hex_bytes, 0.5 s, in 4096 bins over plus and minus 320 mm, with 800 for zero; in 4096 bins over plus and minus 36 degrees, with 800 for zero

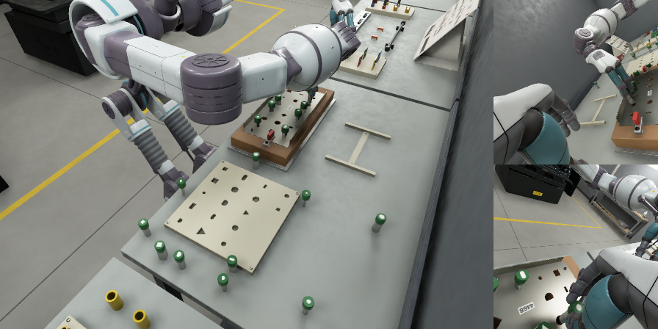R 222 604 967, 0 100 3, -8 -3 100, 13, tips 21 41 153, 34 73 154, 9 76 154. L 357 539 1198, 7 91 -40, -14 41 90, 50, tips 21 -23 154, 30 -93 154, 6 -93 154. Base. Camera 1567, 0 71 70, 100 0 0

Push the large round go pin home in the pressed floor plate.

80E7FA81F7E87C57FFFFF8008008008008008008017F97FA80080080080080080095B800800800800800800800800800800800800
